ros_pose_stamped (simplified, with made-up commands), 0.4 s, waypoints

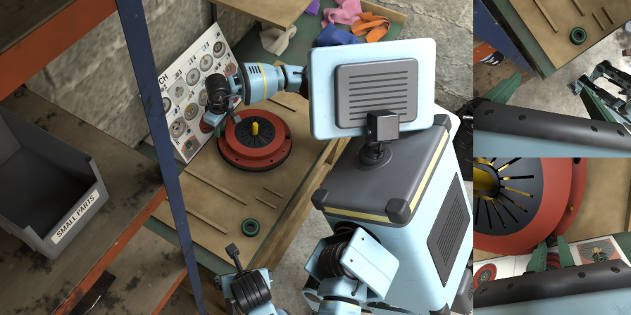R 642 -17 71, 0 0 -100, -1 100 0, 21. L 289 398 154, 33 -35 -88, -72 -70 0, 110. Base. Camera 89 724 1237, 31 -48 -82, -84 -55 0
right_pose: {position: {x: 0.6424, y: -0.0170, z: 0.0714}, orientation: {x: 0.005, y: -1.000, z: 0.000, w: 0.002}}
right_gripper: {position: 0.0206}
left_pose: {position: {x: 0.2887, y: 0.3983, z: 0.1542}, orientation: {x: 0.892, y: -0.378, z: 0.227, w: 0.098}}
left_gripper: {position: 0.1100}
base: {forward: 0.0000, left: 0.0000, turn_left: 0.000}

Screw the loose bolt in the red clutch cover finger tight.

right_pose: {position: {x: 0.6417, y: -0.0154, z: 0.0717}, orientation: {x: 0.135, y: -0.991, z: 0.000, w: 0.001}}
left_pose: {position: {x: 0.2885, y: 0.3983, z: 0.1542}, orientation: {x: 0.892, y: -0.378, z: 0.227, w: 0.098}}
base: {forward: 0.0002, left: -0.0005, turn_left: -0.001}
